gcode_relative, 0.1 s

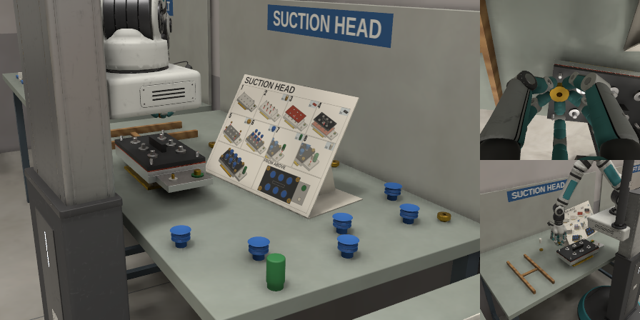R 285 366 149, 0 0 -100, -75 -66 0, 23, tips 0 -20 146, 19 -6 146, 11 16 146, -12 16 146, -20 -7 146. Base. Camera -387 -1109 526, 51 80 -31, 84 -54 0

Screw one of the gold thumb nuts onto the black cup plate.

G91 G1 X0.8 Y-0.6 Z-7.9 A0.4 B-0.2 C0.0 S8.4
